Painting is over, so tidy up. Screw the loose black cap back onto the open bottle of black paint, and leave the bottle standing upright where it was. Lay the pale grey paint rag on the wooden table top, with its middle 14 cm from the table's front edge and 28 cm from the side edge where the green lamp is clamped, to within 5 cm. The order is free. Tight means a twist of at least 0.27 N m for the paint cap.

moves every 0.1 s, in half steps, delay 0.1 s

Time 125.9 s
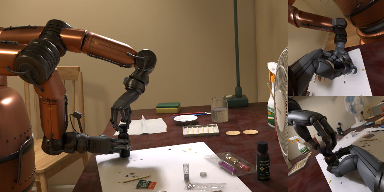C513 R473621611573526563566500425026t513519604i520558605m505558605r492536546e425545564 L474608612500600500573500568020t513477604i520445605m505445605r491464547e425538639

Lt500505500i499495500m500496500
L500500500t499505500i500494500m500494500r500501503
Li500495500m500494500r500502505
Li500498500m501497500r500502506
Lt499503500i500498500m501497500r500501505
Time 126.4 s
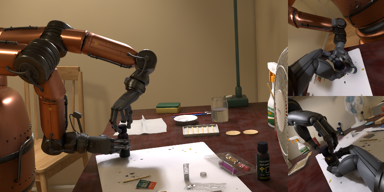C513 R473621611573526564566500425026t513519604i520557605m505558605r492536546e425546564 L474608612500600500574500568033t513483604i519438605m505438606r492465549e425538639

L500500500500484500500t499507500i500494500m500494500r500500504
L500500500500462500500m500494500
L498498498500434500500t500504500e469446461
L498498498500414500500
L498498500500402500500
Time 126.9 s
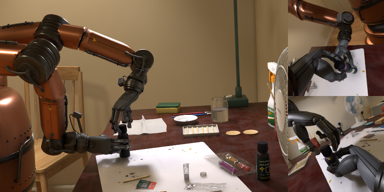C513 R473621611573526564566500425026t513519604i520557605m505558605r492536546e425546564 L474608611500600500552500585046t512490604i519432605m505431606r492466555e421531634

L498500502500400500500e451444457
L498500502500400500500
L498500500500400500500
L498500500500400500500e439466457
L500500502500400500500
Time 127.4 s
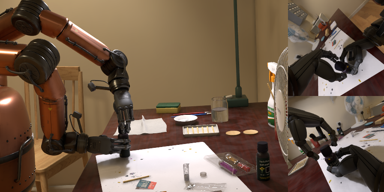C513 R473621611573526564566500425026t513519604i520557605m505558605r492536546e425546564 L474608611500600500463500593046t513490604i519431605m505431606r492466555e408516624

L500500502502400500500e435484457
L498500500502402500500
L498500500500410498500
L500500500500418498500e498466516
L504498499500422498500
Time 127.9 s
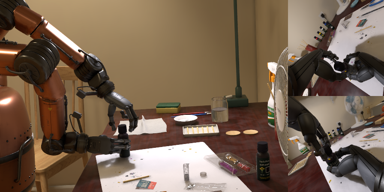C513 R473621610573526564566500425026t513519604i520557605m505558605r492536546e425546564 L474608612500600500404500528046t513490604i519431605m505431606r492466555e394510615

L506494499500416498500e551468557
L504494501502406500500t500495500i500505500m500505500
L498498502502400502500
L496500501502404500500t500498500i501500500m500501500
L495502503502422500500t500494499i500502500m500502499
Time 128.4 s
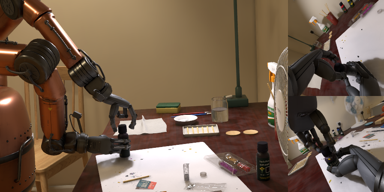C513 R473621611573526564566500425026t513519604i520557605m505558605r492536546e425546564 L474608611500600500420500440039t513486605i519435605m505435606r492466555e405510624

L497500504502446502500t500499500i500501500
L500500502500472500500t500493499i500505500m500505499r500500499
Lt501488498i500507499m500507499r500500497
Lt500502500i501500500m500500501r500500501
Li500498500r500500501
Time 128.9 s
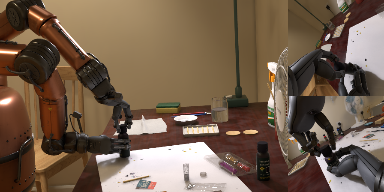C513 R473621611573526564566500425026t513519604i520557605m505558605r492536546e425546564 L474608611500600500445500416028t513480604i520439605m505439604r492466554e407515623

Lt499508501m500496501
hold
Lt500501500
L500498502
hold
L500498500
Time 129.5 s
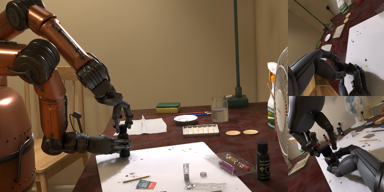C513 R473621611573526564566500425026t513519604i520557605m505558605r492536546e425546564 L474608612500600500445500417036t512485604i520437605m505436606r492466555e407515623

hold
hold
hold
hold
hold
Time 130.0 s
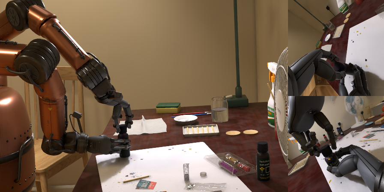C513 R473621611573526564566500425026t513519604i520557605m505558605r492536546e425546564 L474608611500600500445500417036t512485604i520437605m505436606r492466555e407515623

L500498498t500494500i500505500m500507499
Lt500497500i500503500m500503499
Lt501492499i500503500m500504499r500500499
Lt500496500i500504500m500504500r500500501
Rt503530489i498485496 Li500504500
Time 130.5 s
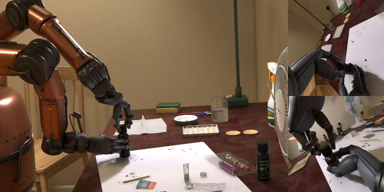C513 R473621611573526564566500425026t513519604i520557605m505558605r492536546e425546564 L474608611500600500445500417027t513480604i520440605m505441605r492466555e407515623

Lt500503500i500504500m500504500r500500501
Lt500503500i500504500m500499500
Lt500499500i500501500m500501500
Lt500490498i499503499m500504499r500500498
Lt501482496i499506498m500508498
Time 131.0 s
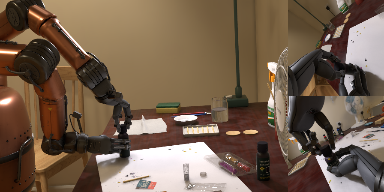C513 R473621611573526564566500425026t513519604i519558605m505558605r492536546e425546564 L474608611500600500445500417024t513481604i520445605m505443605r492466556e407515623

L498500500500502500500t501485496r500500497
L498500500500516500500i499507498
L500500500500534500500t501486496m499508497r500500498
L500500500500556500500r500500498
L500500500500574500500r500500498
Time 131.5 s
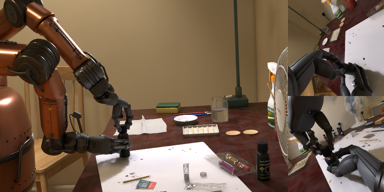C513 R473621611573526563566500425026t513519604i519558605m505558605r492536546e425546564 L474608611500600500431500428020t514477604i519446605m505444605r492466552e406512623

L500500502500580500500t499485496i499507498m500508497r500500498e483460510
L500500500500582500500r500500498
L500502500500582500500t499483495i499508498m500508497r500500498
L498504502500582500500t499481494i499509497m500509496r500499498
L498504502500580502500r500499498
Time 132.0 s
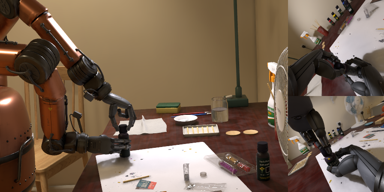C513 R473621611573526563566500425026t513519604i519558605m505559605r492536546e425546565 L474608611500600500400500495020t514478604i519446605m504445605r492466549e400504623

L500500500502580500500t499480494
L502500500500582500500r500499499
L502502502498580500500
L504502503498564498500e540516520
L504500501500548498500
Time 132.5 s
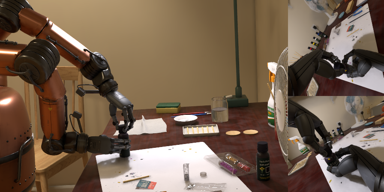C513 R473621611573526563566500425026t513519604i519558605m505558605r492536546e425546565 L474608611500600500426500567019t514477604i519446605m504445605r492464547e399514617

L502500500500540500500
L504502501498534500500e524514513
L504502501498524500500
L502500498500514500500
L502500500500510500500
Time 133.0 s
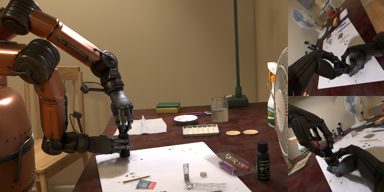C513 R473621611573526563566500425026t513519604i519558605m505558605r492536546e425546565 L473608611500600500446500584019t514477604i519446605m504445605r492464547e404516620

L504500501500510500500
L504500501500510498500t498481494
L502502500500512498500
L500502500500520500500
Rt501529489m500487495 L502502500500528500500
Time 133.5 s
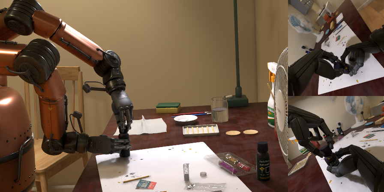C513 R473621611573526563566500425026t513519604i519558605m505559605r492536546e425546565 L474608611500600500455500589019t513477604i520446605m504445605r492464547e405517621

L502502500500532500500
L502500500500532500500
L502500500500532500500
L502502500500534500500
L502502500500534500500e518520513
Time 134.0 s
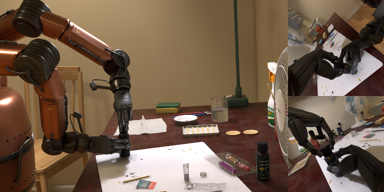C513 R473621611573526563566500425026t513519604i519558605m506559605r492536546e425546565 L474608611500600501483499599019t513477604i519446605m504445605r492464547e410519625

L502500500500532500500
L502500498500524500500
L500502498498516500500
L500502500498512500500t496481494i499508498
R500500500 L500498500502496500500
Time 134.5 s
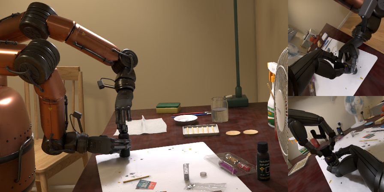C513 R473621611573526563566500424026t513519604i519558605m506559605r492536546e425546565 L474608611500600500505500600019t515477604i519446605m504445605r492464547e414522628

L500498500502492500500
hold
hold
hold
Lt495480492i499510497m501511496
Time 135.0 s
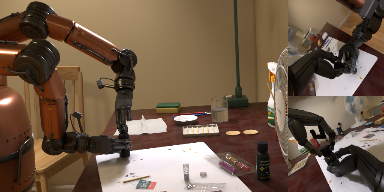C513 R473621611573526563566500424026t513519604i519558605m506559605r492536546e425546565 L474608612499600501502499600019t514477604i519446605m504444605r492464547e414522627

Lt497471487i498514495m500515494
Lm500516493
L500500500500508500500t498470486i498516494m500518492
L500500500500514500500m500518492
L500500500500518500500
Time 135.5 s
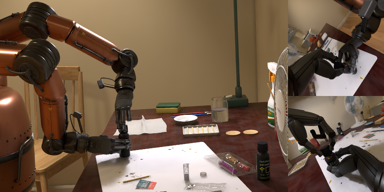C513 R473621610573526563565500424026t513519604i519558605m506558604r492536546e425546565 L474608612500600501506499600018t514476604i520446605m506444605r492464547e414522628

L500500500500520500500t497470486
L500500500500520500500
L500500500500520500500
L500500500500520500500
L500500500500520500500
